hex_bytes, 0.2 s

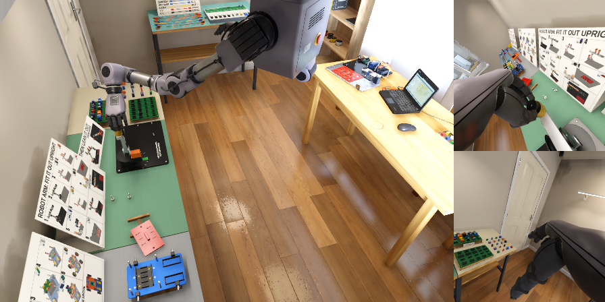R -16 700 1580, -51 86 2, -62 -38 69, 96, tips 15 -12 123, 26 105 124, 5 106 125, -16 106 122, -40 102 103. L -472 839 1042, 0 100 -1, -12 1 99, 17, tips 14 -32 124, 22 -64 125, 5 -63 124, -12 -59 121, -31 -61 109. Base. Camera 1947, 0 69 73, 100 0 0

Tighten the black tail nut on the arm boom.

80080080080080080000080080080080080080080080080080080080080080080080680B80B7FC802AE0FC68037EA7F37FA8257F780080F7FA80080080080280C800800800800
